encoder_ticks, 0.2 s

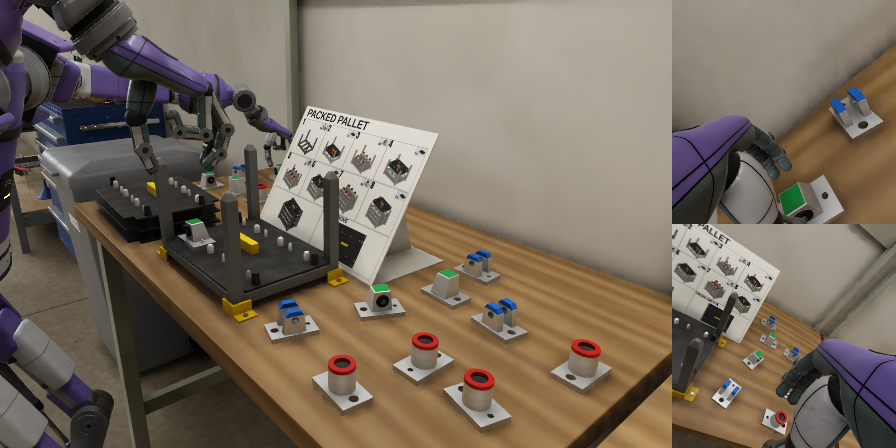R joints 151 92 -99 116 97 -81 9, 400 -370 305, 0 0 -100, 95 30 0, 45, tips 15 17 124, 23 77 125, 6 77 125, -10 40 66. L joints 83 67 -65 57 72 -47 16, 564 582 59, 0 0 -100, -92 -39 0, 49, tips 15 -15 124, 24 -79 125, 6 -79 125, -10 -40 66. Torso joints 467. Base. Camera 482 -972 451, 15 92 -36, 99 -16 0
3762,3099,925,3368,3155,1124,2147,45,15,17,124,23,77,125,6,77,125,-10,40,66,2994,2808,1306,2697,2873,1519,2227,49,15,-15,124,24,-79,125,6,-79,125,-10,-40,66,467,0,0,2048

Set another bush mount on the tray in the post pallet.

3762,3100,925,3368,3156,1123,2146,46,15,17,124,23,77,125,6,77,125,-10,40,66,2969,2793,1307,2674,2876,1549,2221,50,15,-14,124,24,-78,126,6,-79,125,-9,-40,66,467,0,0,2048
